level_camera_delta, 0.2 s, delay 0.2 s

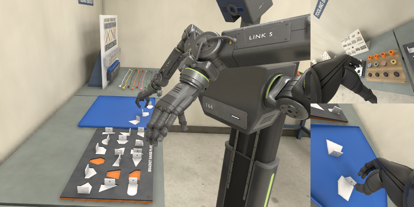R -57 510 1309, -2 97 26, -100 -1 -5, 20, tips 12 23 104, 20 56 105, 6 56 105, -9 34 55, -18 33 50. L 37 247 473, 0 100 0, 82 0 57, 81, tips 13 10 103, 18 -89 104, 3 -90 105, -11 -90 102, -24 -88 86. Base. Camera 571, 1 35 94, 100 -4 0

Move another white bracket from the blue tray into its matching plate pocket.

R501503500500500500498t500500500i500498500m500497500r500500500l500500500 L500500500 B500500500
